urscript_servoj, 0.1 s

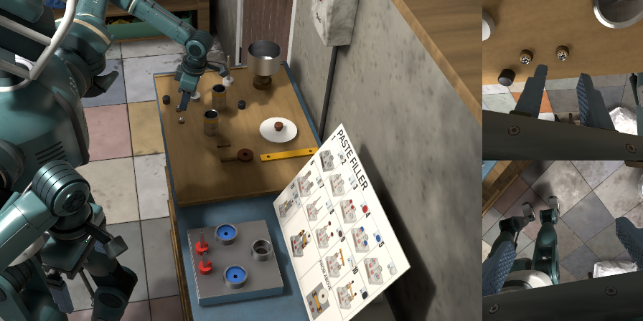R joints 118 70 -83 125 -62 110 -119, 310 -280 389, 0 0 -100, 0 -100 0, 110. L joints 87 114 -114 115 82 -77 10, 167 519 88, -22 -3 -98, 14 -99 0, 34. Torso joints 489. Base. Camera 695 -754 1227, -19 68 -71, 95 30 3
servoj([2.0564, 1.2232, -1.4547, 2.1853, -1.0818, 1.9259, -2.0798]) # right
rq_move(0) # right
servoj([1.5105, 1.9858, -1.9895, 1.9989, 1.4304, -1.3509, 0.1726]) # left
rq_move(177) # left
set_torso([0.489])
set_base([0.000, 0.000, 0.0000])

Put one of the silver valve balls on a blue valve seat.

servoj([2.0562, 1.2221, -1.4549, 2.1850, -1.0818, 1.9258, -2.0793]) # right
servoj([1.5033, 1.9740, -2.0128, 1.9880, 1.4226, -1.3207, 0.1760]) # left
